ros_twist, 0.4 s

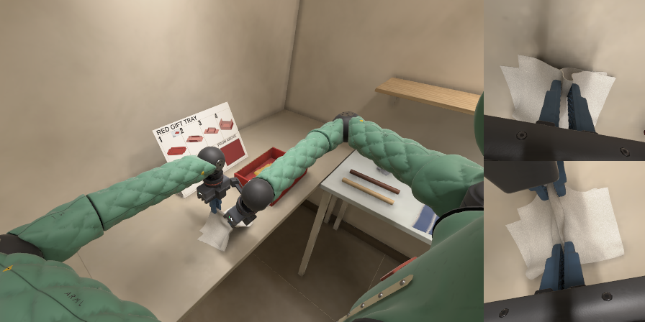R 587 14 70, 45 8 -89, 17 -98 0, 3. L 669 29 67, -5 -2 -100, 17 -99 1, 11. Base. Camera 150 326 701, 64 -50 -58, -60 -80 3

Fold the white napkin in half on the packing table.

right_twist: {linear: {x: 0.001, y: 0.000, z: 0.002}, angular: {x: 0.00, y: 0.00, z: 0.00}}
right_gripper: {position: 0.005}
left_twist: {linear: {x: 0.001, y: 0.000, z: 0.003}, angular: {x: 0.00, y: 0.00, z: 0.00}}
left_gripper: {position: 0.006}
cmd_vel: {linear: {x: 0.000, y: 0.000}, angular: {z: 0.000}}
